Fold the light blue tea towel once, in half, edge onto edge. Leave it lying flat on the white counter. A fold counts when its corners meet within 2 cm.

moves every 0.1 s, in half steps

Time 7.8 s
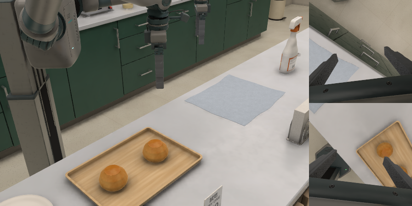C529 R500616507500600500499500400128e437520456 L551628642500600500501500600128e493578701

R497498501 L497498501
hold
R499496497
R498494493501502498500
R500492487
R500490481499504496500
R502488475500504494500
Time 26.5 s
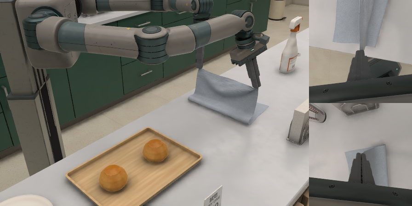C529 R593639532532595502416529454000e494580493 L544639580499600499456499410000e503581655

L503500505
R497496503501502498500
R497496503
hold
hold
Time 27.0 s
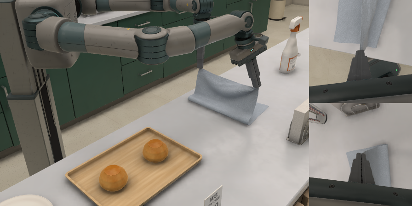C529 R593639533534594502416531456000e494580493 L545639581500600500458499409000e503582655

hold
hold
hold
hold
hold
hold
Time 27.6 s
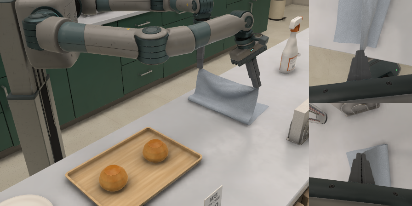C529 R593639533534594502416531456000e494580493 L545639581500600500458499409000e503582655

hold
R520512523504510495500 L514512528500488500500
R544526546508520490500 L530528554501476498500
R562548567511528487500 L545548579501468498500
R567564575513532487500 L550564589500466500500
R561580569515532488500 L549582580500466500500
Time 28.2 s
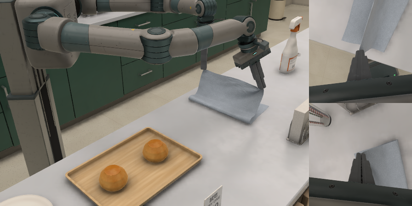C529 R602646541539592503413538469000e498584504 L551645591500600500472500404000e503585661

R550590557515532488500 L544592563500466500500
R537590542515532488500 L533590545501466498500
R526582530515530488500 L525580532501466498500
R514562520514526490500 L514562522501470498500
R506544513511520491500 L508544515500476500500
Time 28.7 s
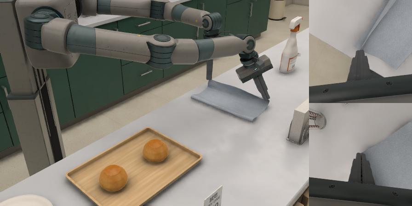C529 R611663550546589503411546493000e500595517 L559663600500600500496500400000e502594665

hold
R499510502 L499510504
hold
hold
hold
hold
